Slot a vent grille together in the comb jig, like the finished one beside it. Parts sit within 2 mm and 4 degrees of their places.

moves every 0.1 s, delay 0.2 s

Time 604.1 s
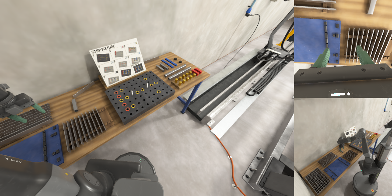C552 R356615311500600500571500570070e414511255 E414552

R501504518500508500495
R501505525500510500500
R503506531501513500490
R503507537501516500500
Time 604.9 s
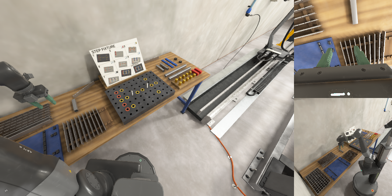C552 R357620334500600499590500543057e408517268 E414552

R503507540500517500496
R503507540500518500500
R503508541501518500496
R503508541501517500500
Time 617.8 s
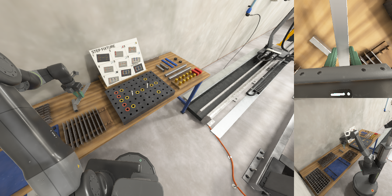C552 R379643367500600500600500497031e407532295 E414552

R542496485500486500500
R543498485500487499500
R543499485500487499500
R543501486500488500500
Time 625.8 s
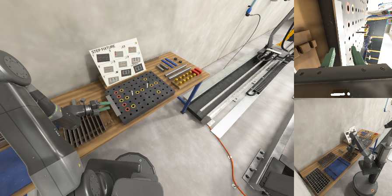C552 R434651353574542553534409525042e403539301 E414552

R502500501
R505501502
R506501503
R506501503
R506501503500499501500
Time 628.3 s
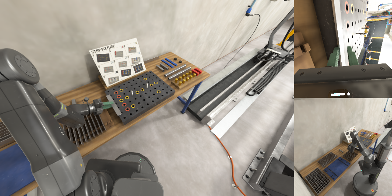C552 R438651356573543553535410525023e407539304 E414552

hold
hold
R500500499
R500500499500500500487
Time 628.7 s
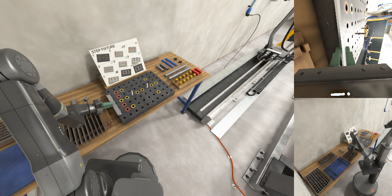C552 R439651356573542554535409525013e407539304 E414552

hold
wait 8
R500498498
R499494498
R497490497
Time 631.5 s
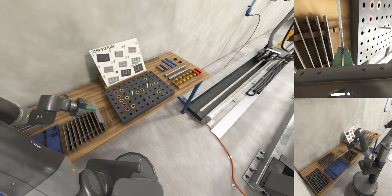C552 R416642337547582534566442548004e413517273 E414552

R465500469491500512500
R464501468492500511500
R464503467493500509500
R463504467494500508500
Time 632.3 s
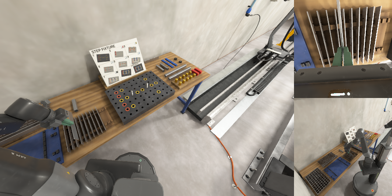C552 R385643311516598512579480557004e411513260 E414552

R467505469495500507500
R470505473496500506500
R476506479496500505500
R483508485497500503500
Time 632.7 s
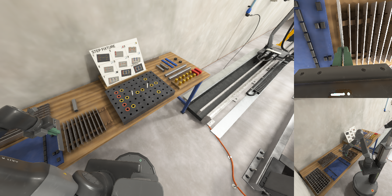C552 R370646297506600504581493559004e407514256 E414552

R489509491498500502500
R493510494
R496511495500500501500
R497511496
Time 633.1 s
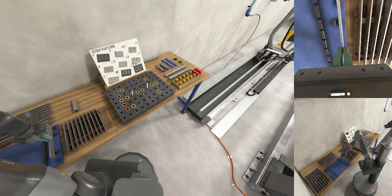C552 R361649291501600500581499559004e402515255 E414552

R498509497
R499505499
R500502499
hold
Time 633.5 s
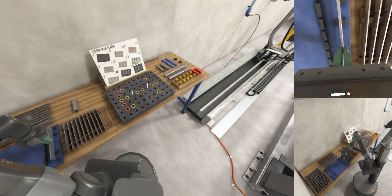C552 R360654289500600500581500559004e398518255 E414552

R501499499
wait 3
R502499500
hold
hold
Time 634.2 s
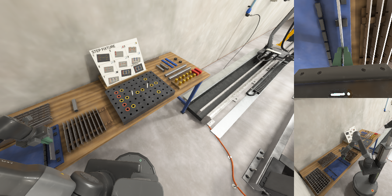C552 R359654289500600500581500559004e397518256 E414552

hold
R500500499
R500501499
R500502499500501501500
R501503499
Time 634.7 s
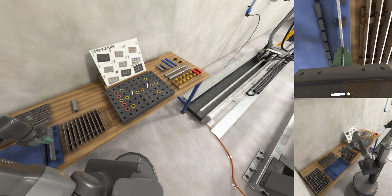C552 R359654289500600500581500559004e397518256 E414552

R501503500
R501503500
R501503500
R501503499
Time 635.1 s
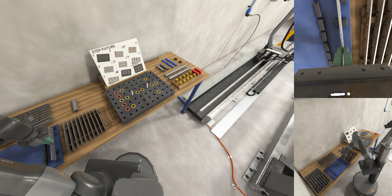C552 R359656289499600500581501558004e396519256 E414552

R501502499
R501502499
hold
hold
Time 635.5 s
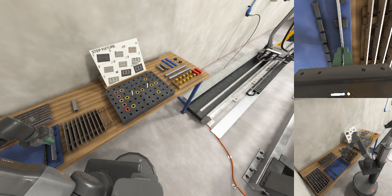C552 R359658289499600500581501558004e395519257 E414552

hold
R500500500
R500500501
hold
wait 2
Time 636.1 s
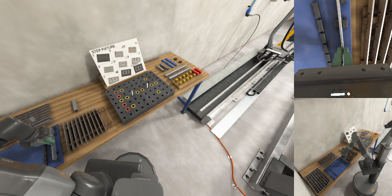C552 R359658289499600500581501558004e395520257 E414552

R501500500500500500514
hold
hold
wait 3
R501498499
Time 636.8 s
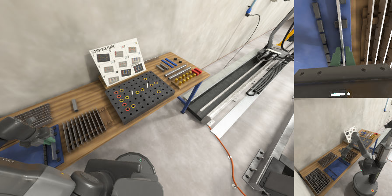C552 R359658289499600500581501558019e395520257 E414552

R501495499
R501490499
R501485500
R501481500
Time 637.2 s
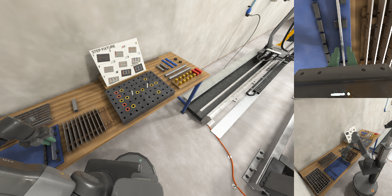C552 R359657289499600500581501558018e395520257 E414552

R502480500
R503478502500500500512
R505475504
R508472505
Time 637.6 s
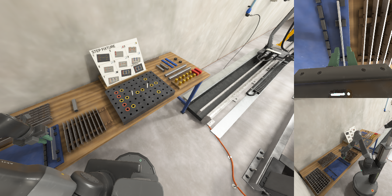C552 R360649290499600500581501558018e401516255 E414552

R510470506
R509472507
R508476506
R506482504
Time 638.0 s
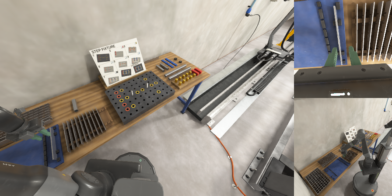C552 R363637292499600500581501558030e411511252 E414552

R504488502
R502494502
hold
hold
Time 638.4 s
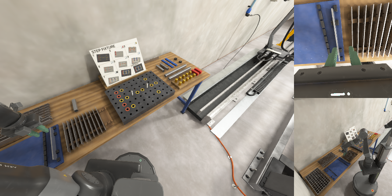C552 R365630294499600500581501558030e417509250 E414552

hold
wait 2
B498498500
B494495500
B489491500
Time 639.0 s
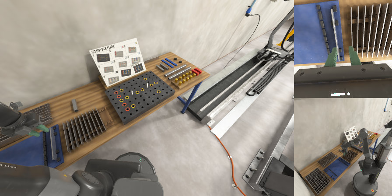C552 R365630294499600500581501558030e417509250 E414552

B484487500
B480483500
B476480500
B472477499
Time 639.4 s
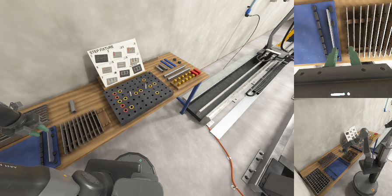C552 R365630295499600500581500558030e417509250 E414552

B467473499
B464470500
B460467500
B457465500
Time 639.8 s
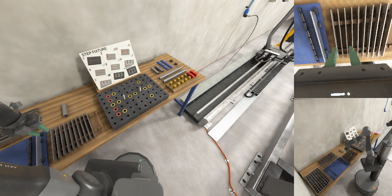C552 R365630295499600500581500558030e418509250 E414552

B454462499
B452460499
B449458499
B447456500
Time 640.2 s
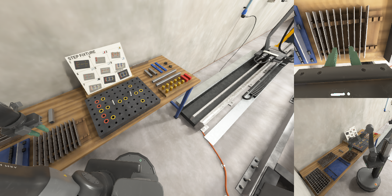C552 R365630295499600500581501558030e417509250 E414552

B445455500
B444454500
B443453499
B443452499
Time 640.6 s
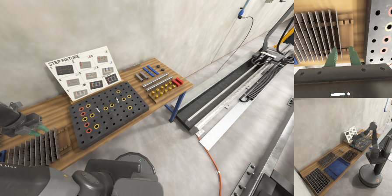C552 R365630294499600500581501558030e417509250 E414552

B442452499
B442452500
B442453500
B444453499
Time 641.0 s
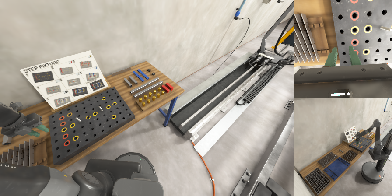C552 R365630294499600500581501558030e417509250 E414552

B445454499
B446455499
B448457500
B450459500
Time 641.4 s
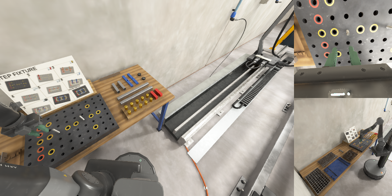C552 R365630294499600500581501558030e417509250 E414552

B453461500
B455464499
B459466499
B462469500
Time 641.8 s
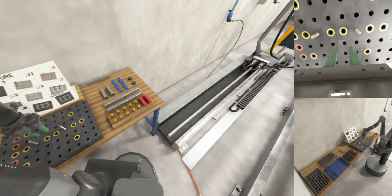C552 R365630294499600500581501558030e417509250 E414552

B466471500
B469475500
B474478499
B478482500
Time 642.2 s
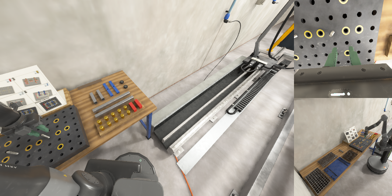C552 R365630294499600500581501558030e417509250 E414552

B482485500
B486489500
B491493500
B496496500
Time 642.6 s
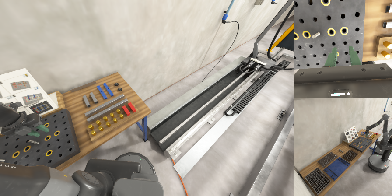C552 R365630294499600500581501558030e417509250 E414552

hold
hold
hold
hold
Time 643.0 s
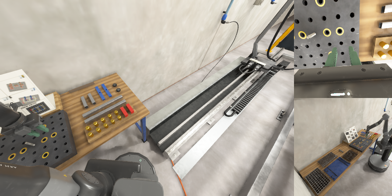C552 R365630294499600500581501558030e417509250 E414552

R502500503500501500500
R503500507500503500500
R504500514500506501500
R506500521500509501500
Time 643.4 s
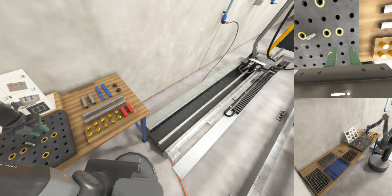C552 R365630296499600500582501557030e417509251 E414552

R509501530500512501500
R511501536500514502500
R512501541500516502500
R512501544500518502505
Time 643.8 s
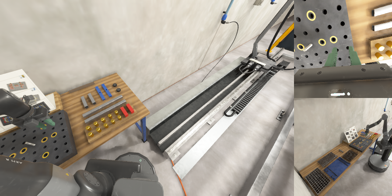C552 R368631306498600499589502545030e416510255 E414552

R512501546500518502500
R512501546500518502500
R513501546500518502497
R513501545500519502500
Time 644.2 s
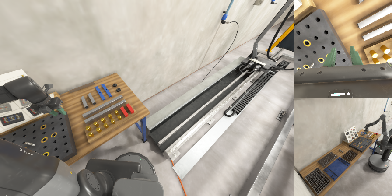C552 R373631325494600500598506520035e415513264 E414552

R510501544501519502500
R507502544501518502500
R503502543501518503503
R500502543501518503500
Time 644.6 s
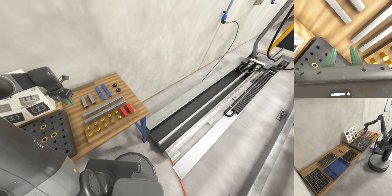C552 R377632343492600501600508496035e414517276 E414552

R496503541502517503500
R493504539502516504500
R490503537503516504500
R488503537503516504495
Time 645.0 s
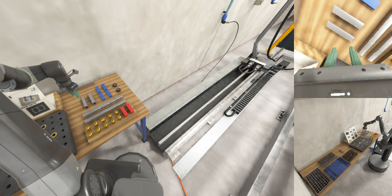C552 R376634363488599505594513467038e412524287 E414552

R486503536503516504500
R485504536503515504500
R482504535504515505505
R481505534504515505500
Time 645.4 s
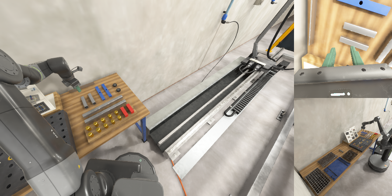C552 R371636379484598512582519446034e409531296 E414552

R479505533504515505500
R479504533504515505500
R480504530504514504500
R483506526504512504500
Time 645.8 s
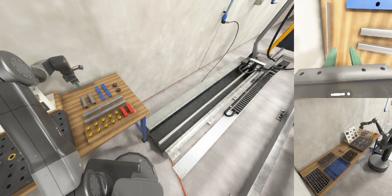C552 R362638395481596520567528431033e404540303 E414552

R488510520503508503500
R492513514502505502500
R496512507
R499508503
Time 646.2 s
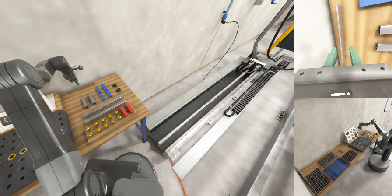C552 R355642405481594527554533423033e399550309 E414552

R501503500
R501501499
hold
hold
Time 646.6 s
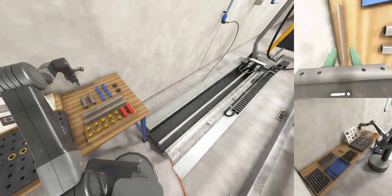C552 R354645407480594528553534422033e398553311 E414552

R500502500
R499505501
R498510503
R498512504
R498514504
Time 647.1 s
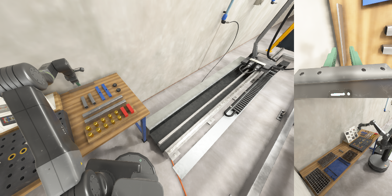C552 R354647407480594528553534422033e397555311 E414552

R498514503501500500500
R497512503
R498510503
R499508502
